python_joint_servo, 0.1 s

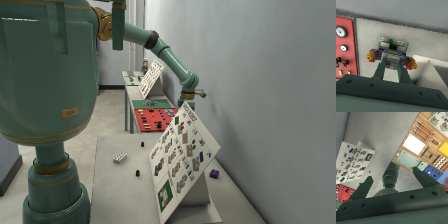R joints 126 30 -105 90 -99 114 -160, 451 -147 528, 0 0 -100, 0 -100 0, 110. L joints -17 81 -15 95 95 -67 70, 283 539 126, 0 0 -100, 68 -73 0, 31. Torso joints 477. Base. Camera 797 -432 567, -51 79 -34, 83 55 6
right.servo_j([2.193, 0.528, -1.830, 1.579, -1.723, 1.984, -2.797])
right.gripper.move(0.110)
left.servo_j([-0.294, 1.414, -0.261, 1.664, 1.653, -1.170, 1.224])
left.gripper.move(0.031)
torso.move(0.477)
base.move(0.000, 0.000, 0.000)

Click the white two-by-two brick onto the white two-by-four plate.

right.servo_j([2.193, 0.527, -1.830, 1.579, -1.723, 1.984, -2.796])
left.servo_j([-0.312, 1.423, -0.257, 1.655, 1.659, -1.148, 1.205])
left.gripper.move(0.000)
